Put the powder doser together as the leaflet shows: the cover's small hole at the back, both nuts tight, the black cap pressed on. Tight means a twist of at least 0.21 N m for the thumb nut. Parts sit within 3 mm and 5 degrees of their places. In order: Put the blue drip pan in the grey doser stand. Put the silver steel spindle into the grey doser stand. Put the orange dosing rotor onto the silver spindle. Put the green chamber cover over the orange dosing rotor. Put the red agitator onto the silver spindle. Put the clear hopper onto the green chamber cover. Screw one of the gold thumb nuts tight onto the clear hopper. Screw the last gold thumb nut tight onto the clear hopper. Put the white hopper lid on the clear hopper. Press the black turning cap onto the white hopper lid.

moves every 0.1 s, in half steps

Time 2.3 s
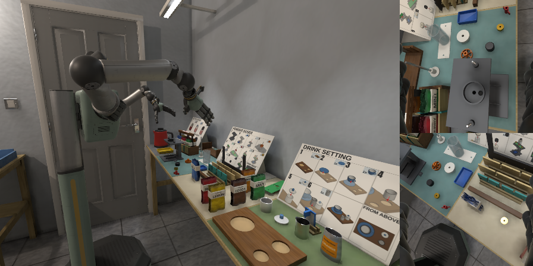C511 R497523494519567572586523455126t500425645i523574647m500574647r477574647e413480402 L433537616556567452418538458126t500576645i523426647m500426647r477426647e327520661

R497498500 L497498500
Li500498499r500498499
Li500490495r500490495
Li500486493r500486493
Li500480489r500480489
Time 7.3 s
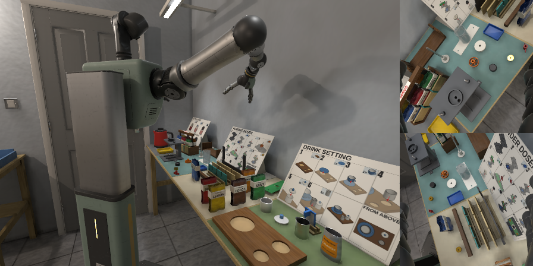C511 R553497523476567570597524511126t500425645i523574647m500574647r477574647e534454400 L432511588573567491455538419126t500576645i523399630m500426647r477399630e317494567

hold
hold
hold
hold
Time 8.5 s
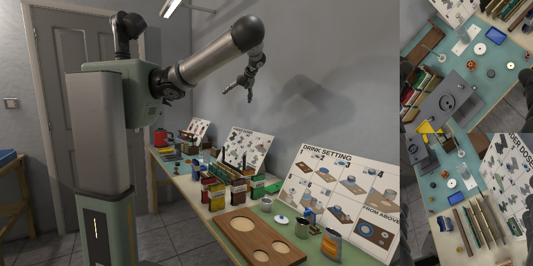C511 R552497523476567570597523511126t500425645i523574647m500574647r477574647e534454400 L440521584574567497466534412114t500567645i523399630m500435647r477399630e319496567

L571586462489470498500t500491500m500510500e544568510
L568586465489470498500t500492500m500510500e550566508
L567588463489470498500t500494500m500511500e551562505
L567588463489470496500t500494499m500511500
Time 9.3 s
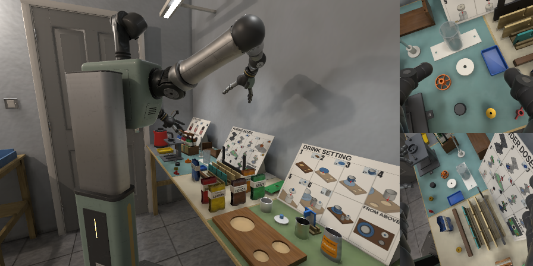C511 R552497523476567570597523511126t500425645i523574647m500574647r477574647e534453400 L471560570573566518510517402077t500551645i523399630m500456647r477399630e343526567

L564590465491470494500t500500501i500499499m500505499r500499499e557574466
L565594464491470494500t500490500i500501501m500521497r500501501e558588444
L565592467491472494500t500501500i500499499m500499500r500499499e555598427
L564596465491472494500t500497499m500495500e556580431
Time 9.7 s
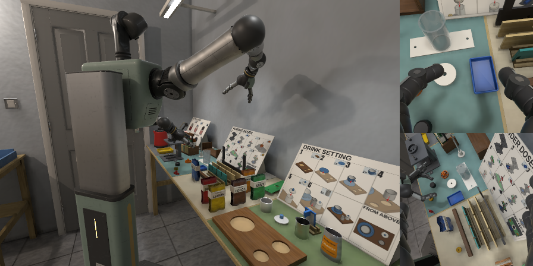C511 R552497523476567570597523511126t500425645i523574647m500574647r477574647e534454400 L486581563570565529531508405064t500546645i523399631m500464646r477399631e355544556

L561598468491472494500t500498499m500491501e556550451
L553594474494474495500i500498498m500496500r500498498e557528466
L536580481496482495500e545518477
L517560490499490496500
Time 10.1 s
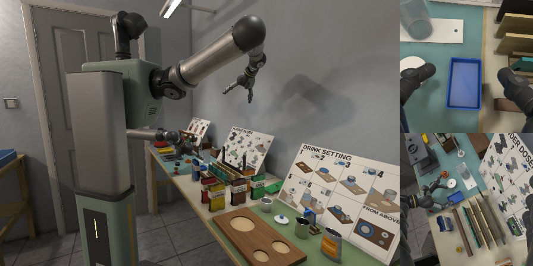C511 R552497523476567570597523511126t500425645i523574647m500574647r477574647e534453400 L496599558567565536546502411068t500544645i523399631m500458646r477399631e367552547

L505532496
hold
Li500497497r500497497
hold
hold
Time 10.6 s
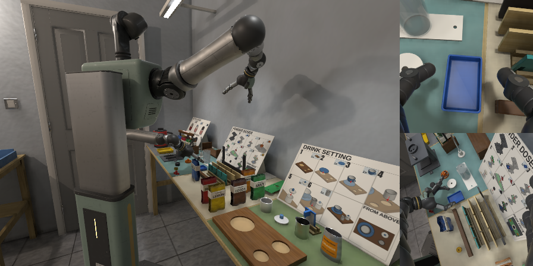C511 R552497523476567570597523511126t500425645i523574647m500574647r477574647e534454400 L497602558567564537547502412068t500544645i523399631m500458646r477399631e368553546

L499500498
L497506500
L496516501
L496528501
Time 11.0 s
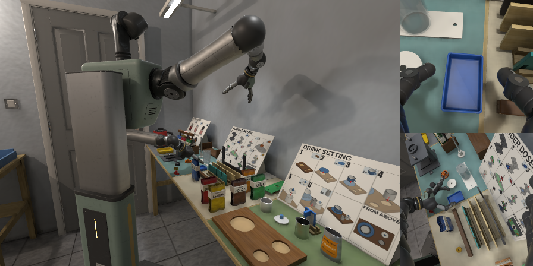C511 R552497523476567570597523511126t500425645i523574647m500574647r477574647e534454400 L497605558567564537547502412068t500544645i523399631m500458646r477399631e368553546

L496538501
L496540501e508502494
L496534501e508502497
L497528500e509504496
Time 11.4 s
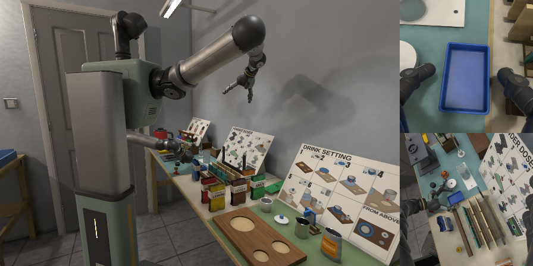C511 R552497523476567570597523511126t500425645i523574647m500574647r477574647e534453400 L496613558567564537547502412068t500544645i523399631m500458646r477399631e369554544

L498526497
L496518498
L497506500
hold
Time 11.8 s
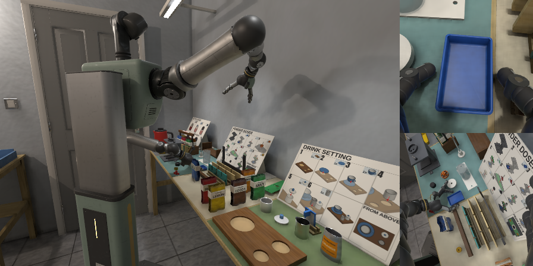C511 R552497523476567570597523511126t500425645i523574647m500574647r477574647e534454400 L496616558567564537547502412068t500544645i523399631m500458646r477399631e370555543

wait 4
L496496498
hold
hold
hold
Lt500496500i500498498m500504500r500498498
Lt500493500m500507500
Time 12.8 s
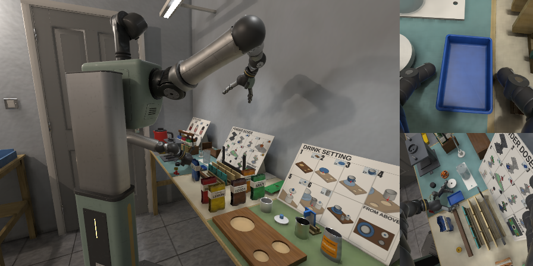C511 R552497523476567570597523511126t500425645i523574647m500574647r477574647e534454400 L496616558567564537547502412067t500544645i523399631m500459646r477399631e370555543

Lt500490500m500510500
Lt500498500m500503500
Lt500493499i500499499m500511498r500499499
Lt500487498i500502502m500520496r500502502
Lt500483497i500505504m500524494r500505504
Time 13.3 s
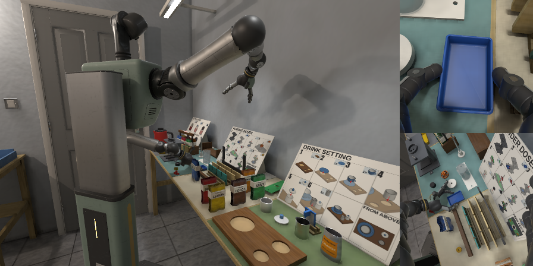C511 R552497523476567570597523511126t500425645i523574647m500574647r477574647e534454400 L496616558567564537547502412053t500537645i523402633m500467646r477402633e370555543

Li500507505r500507505
Lt500482497i500507505m500524494r500507505
Lt500482496i500507505r500507505
L497488500i500507504r500507504
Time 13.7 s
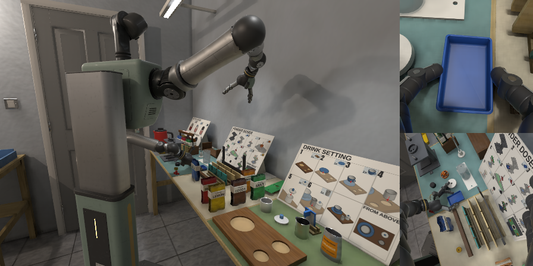C511 R552497523476567570597523511126t500425645i523574647m500574647r477574647e534454400 L496616558567564537547502412052t500536645i523410639m500466646r477410639e370555543

L497472500i500506504m500525493
L497448500e497490512
L499422498i500504502r500505503e493486518
L497428500i500501501r500506503e495490514
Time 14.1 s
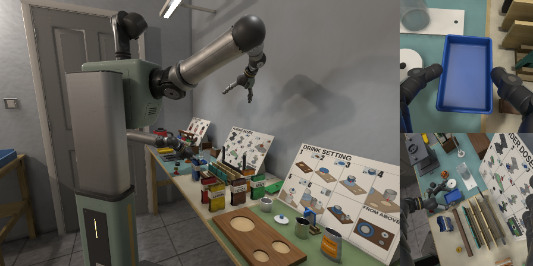C511 R552497523476567570597523511126t500425645i523574647m500574647r477574647e534453400 L496603558568564537547502412052t500536645i523416643m500466646r477416643e368553546

L497464500
Li500501500
L499498498i500497498r500503501
hold
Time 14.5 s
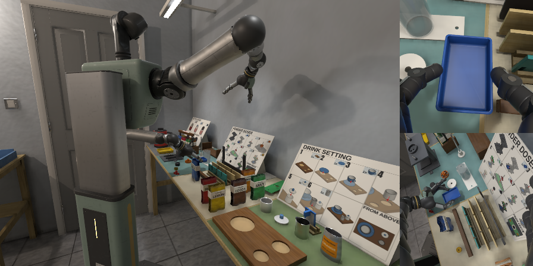C511 R552497523476567570597523511126t500425645i523574647m500574647r477574647e534454400 L496601558567564537547502412052t500536645i523416643m500466646r477421645e368553547

L490488503i500501500
L474470512i500501501
L452446526
L433426537498500501500i500502501e439486518
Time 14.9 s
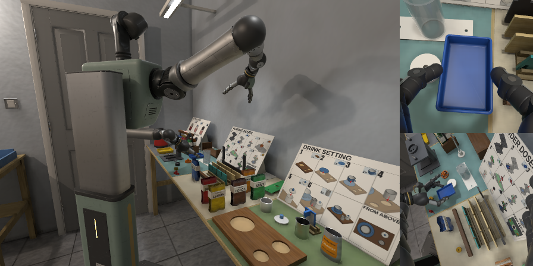C511 R552497523476567570597523511126t500425645i523574647m500574647r477574647e534454400 L489593562567564537547502412052t500536645i523414642m500466646r477423645e362552548

L423414544i500498499e432494503
L420410547e439512478
L417412546500502500500i500499499e456530453
L416414547i500499499e479536448
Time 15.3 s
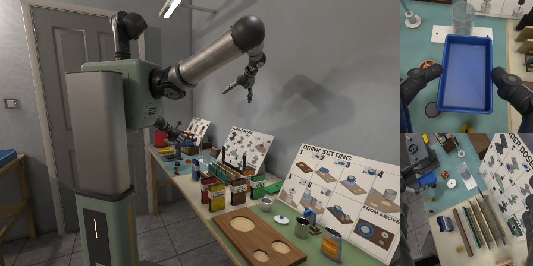C511 R552497523476567570597523511126t500425645i523574647m500574647r477574647e534454400 L472574572568564536546502411052t500536645i523414642m500466646r477423645e348554544

L409426552e481514477
L402442555e460482512
L394460561
L389476565
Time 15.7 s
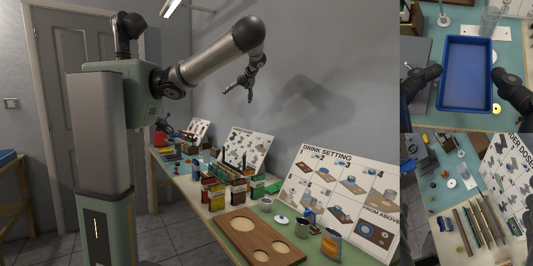C511 R552497523476567570597523511126t500425645i523574647m500574647r477574647e534454400 L450562585568564536546502411052t500536645i523416643m500466646r477423645e339552543

L388496563
L391516558500502500500
L396536557
L402552555500502500500
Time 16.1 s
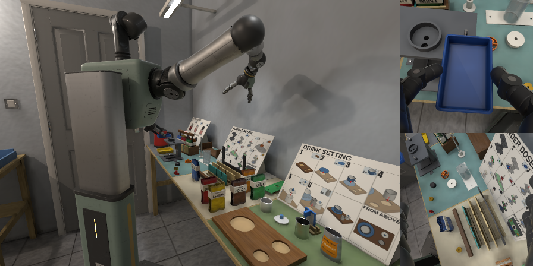C511 R552496523476567570597523511126t500425645i523574647m500574647r477574647e534454400 L427568598568564535545502411052t500536645i523416643m500466646r477423645e319546538

L410568549
L420586544
L436598538
L454602529
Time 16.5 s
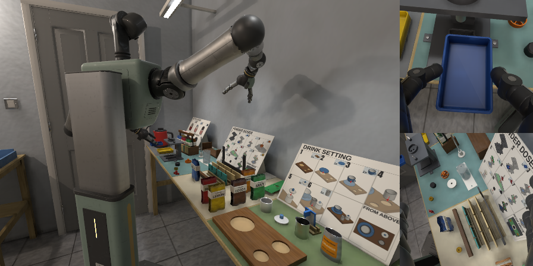C511 R552497523476567570597523511126t500425645i523574647m500574647r477574647e534454400 L412587607568564535544501410052t500536645i523416643m500466646r477423645e310545529

L478598521
L505586516500500500500
L518568511
L519550506
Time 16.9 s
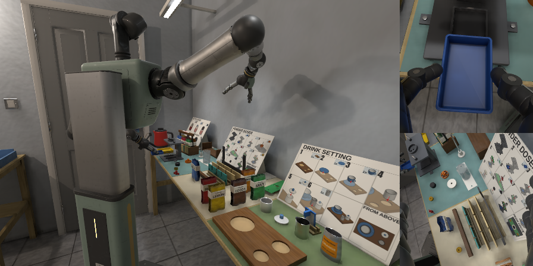C511 R552497523476567570597523511126t500425645i523574647m500574647r477574647e534454400 L413604611568564534544501410052t500536645i523416643m500466646r477423645e316550528

L511530502
L503512500
hold
hold
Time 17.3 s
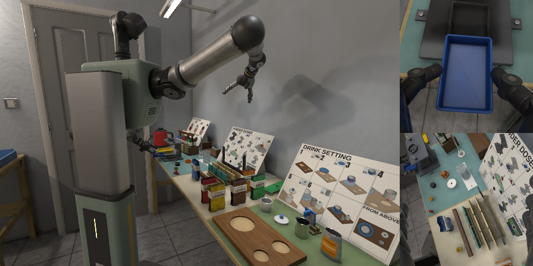C511 R552497523476567570597523511126t500425645i523574647m500574647r477574647e534454400 L414607611568565534544501410052t500536645i523416643m500466646r477423645e318552528

hold
L500508500500494500500
L500518497500490497500
L501522494500490497500
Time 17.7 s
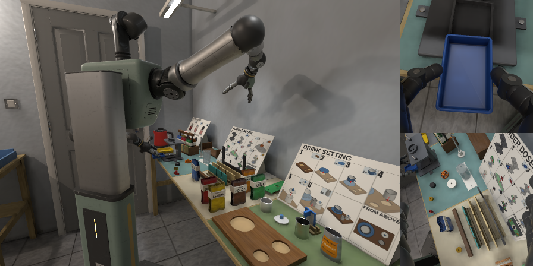C511 R552497523476567570597523511126t500425645i523574647m500574647r477574647e534454400 L414610611567564538548501412052t500536645i523416643m500466646r477423645e319553526

L502520496500490497500e504508489
L507512500e508506497
L508504501
L507498500
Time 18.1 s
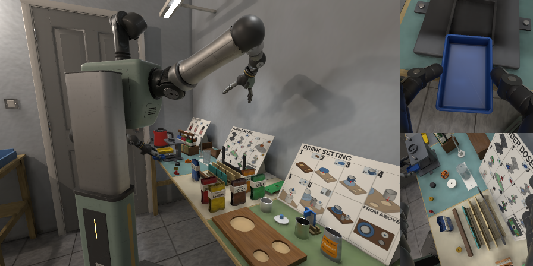C511 R552497523476567570597523511126t500425645i523574647m500574647r477574647e534454400 L416613611566563540551501414052t500536645i523416643m500466646r477423645e320555524

L506498498
L507498500
L508498504500502500500
L510498510500510500500
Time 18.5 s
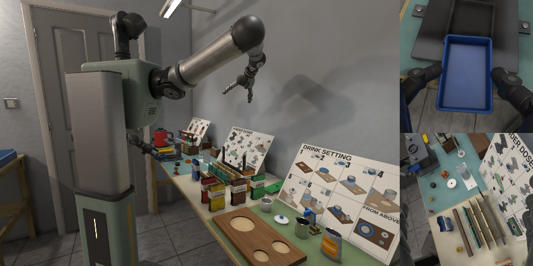C511 R552497523476567570597523511126t500425645i523574647m500574647r477574647e534454400 L417612612566563540551501414052t500536645i523416643m500466646r477423645e322555525

L511498514500516500500
L506500511500512500500
hold
hold
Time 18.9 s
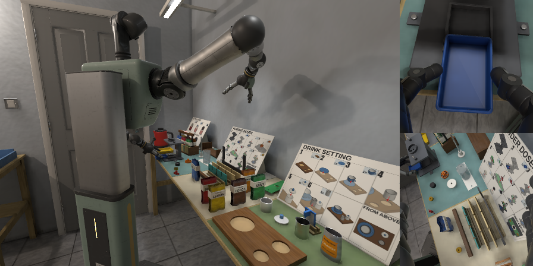C511 R552497523476567570597523511126t500425645i523574647m500574647r477574647e534454400 L419613614569564534544501410052t500536645i523416643m500466646r477423645e324554530

hold
L514500505501500502500
L531502515
L540500520
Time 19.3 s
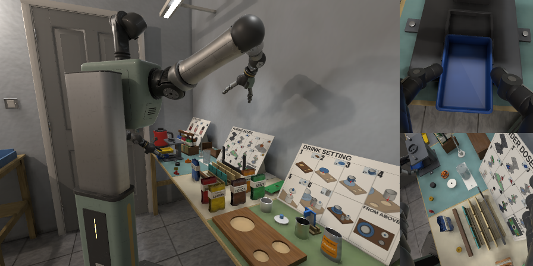C511 R552497523476567570597523511126t500425645i523574647m500574647r477574647e534454400 L424613616569564534544501410052t500536645i523416643m500466646r477422645e327555532

L540500518498502501500
L539498516
L535498514500500500500
L527498510
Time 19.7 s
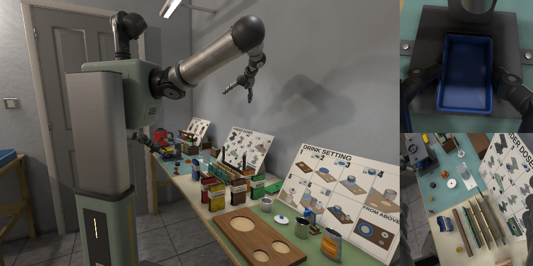C511 R552497523476567570597523511126t500425645i523574647m500574647r477574647e534454400 L432613620569564534543501410052t500536645i523416643m500466646r477420644e335555537

L518498507
hold
hold
L497500500
hold
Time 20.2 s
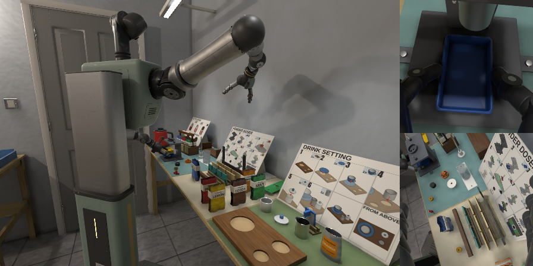C511 R552497523476567570597523511126t500425645i523574647m500574647r477574647e534454400 L434613621569564534543501410052t500536645i523416643m500466646r477420644e337555538

Lt500487498i500496498m500519496r500501501
Lt500496499i500499499m500507499r500501500
Lt500501500i500501500m500499500r500500499
Li500501501r500501500
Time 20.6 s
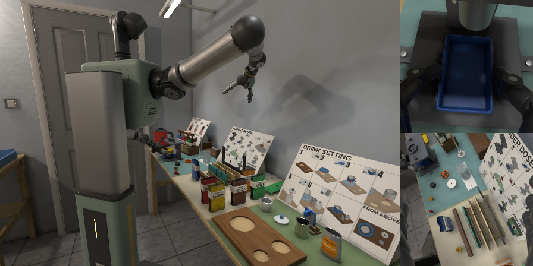C511 R552497523476567570597523511126t500425645i523574647m500574647r477574647e534454400 L434613621569564534543501410055t500537645i523416643m500465646r477420644e337555538

Lt500501500r500500501
Lm500499500r500501501
Lt500503500i500497499m500497500r500497499
Lt500507500i500492495m500493500r500494497
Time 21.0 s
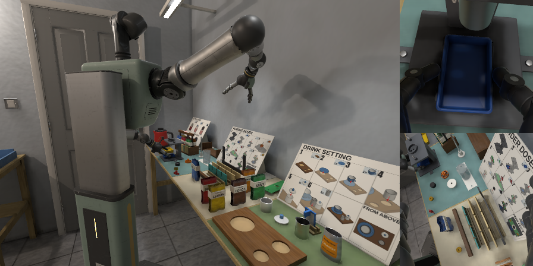C511 R552497523476567570597523511126t500425645i523574647m500574647r477574647e534454400 L434613621569564534543501410058t500539645i523415643m500463646r477419644e337555538

Lt500510500i500488492m500490500r500484490
Li500492494
Li500490492r500487491
Lr500491493
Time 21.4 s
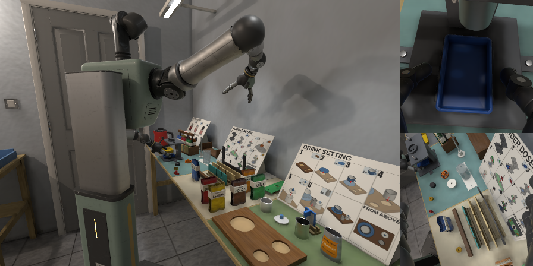C511 R552497523476567570597523511126t500425645i523574647m500574647r477574647e534454400 L434613621569564534543501410076t500548645i523405636m500454646r477402633e337555538

Li500492494r500494495
Li500493494
Li500496496
Li500498498r500499499
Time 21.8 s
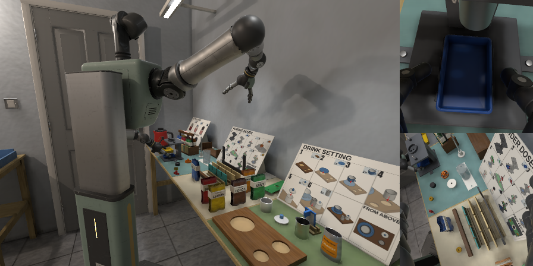C511 R552497523476567570597523511126t500425645i523574647m500574647r477574647e534454400 L434613621569564534543501410077t500548645i523399630m500454646r477398630e337555538

L495496496i500499499
L477488489
L457478479
L444460472
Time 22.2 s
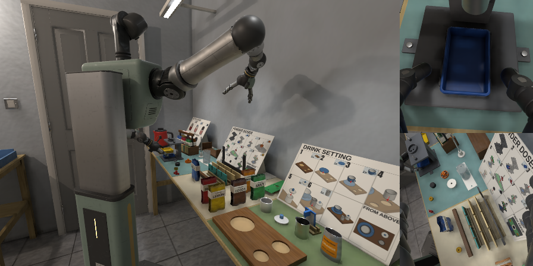C511 R552497523476567570597523511126t500425645i523574647m500574647r477574647e534454400 L428610618568565534543501410077t500548645i523398629m500454646r477398629e333555536

L437444469
L435432469e427472482
L440432470e431466484
L464458482e458478491
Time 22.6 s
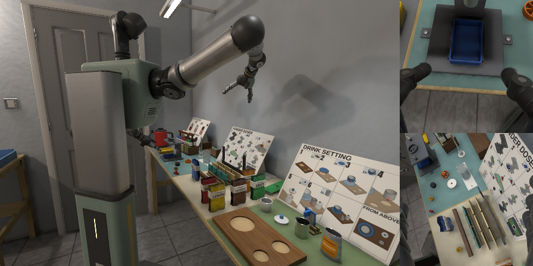C511 R552496523476567570597523511126t500425645i523574647m500574647r477574647e534454400 L415596612568564534544502410077t500548645i523397629m500454646r477398629e317550531

L488484494
hold
L500498500
hold
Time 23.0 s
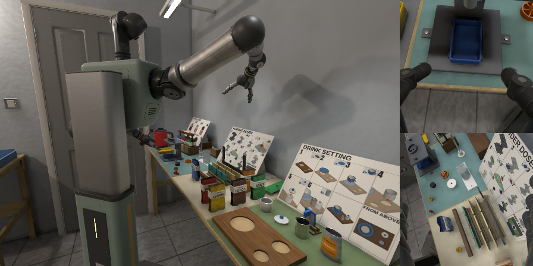C511 R552497523476567570597523511126t500425645i523574647m500574647r477574647e534454400 L415596611569564534543501410077t500548645i523397629m500454646r477398629e316549530

Ri500505498r500505498
Ri500514493r500514493
Ri500523487r500523487
hold
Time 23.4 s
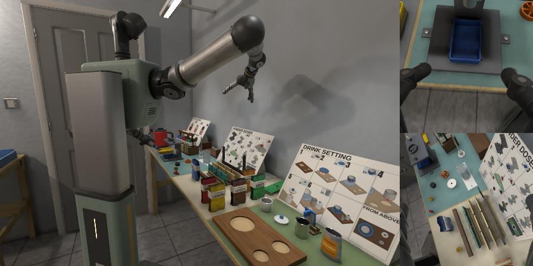C511 R552497523476567570597523511126t500425645i523586641m500574647r477586641e534454400 L415596611569564534543501410077t500548645i523397629m500454646r477398629e315549530

Ri500513491r500513491
Ri500509493r500509493
hold
hold
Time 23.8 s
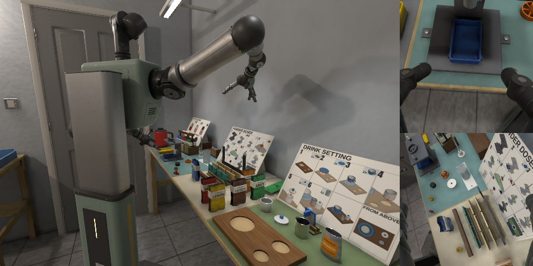C511 R552497523476567570597523511126t500424645i523602630m500574647r477602630e534454400 L415596611569564534543501410077t500548645i523397629m500454646r477398629e315549530

R493502508497510510500t500502500m500499500 L492490496511508504500
R489508518494522522500t500505500m500495500 L484478495524520512500
R483516527489536536500t500508500m500492500 L477468492535532521500
R481520534486544545500t500510500m500490500 L473460490543540525500
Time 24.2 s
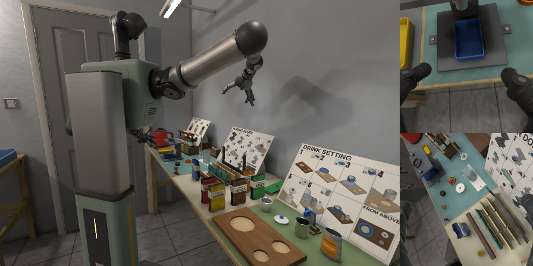C511 R550499528476567571590543490118t500431645i523603629m500567647r477603629e537456402 L411591610567565535525524406077t500548645i523398629m500454646r477398629e311545531

R477524539484548549500t500510500m500490500 L470458490547542527500
R477526539486548548500t500509500m500490500 L470460490546542528500
R479528538485550551500t500507499m500489499 L469460488546544528500
R480528540485550551500t500506499m500489499 L469458488546546528500
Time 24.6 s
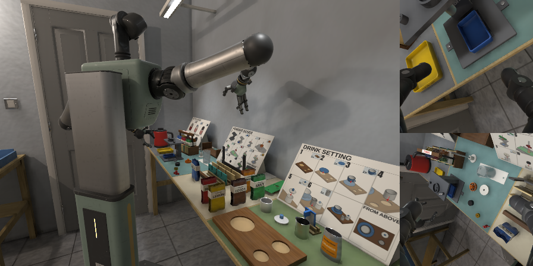C511 R545505537477566571557568455095t500441645i523603629m500554647r477603629e544463409 L405582608565567537487557419077t500548645i523398629m500454646r477398629e302535532

R479528538487548549500t500506500m500489500 L470460490546544528500
R479528538487548549500t500507500m500490500 L471460491546544528500
R479530538485550551500t500508500m500489500 L469460488544546530500
R479530538485550551500t500509500m500489500 L469462488544546530500
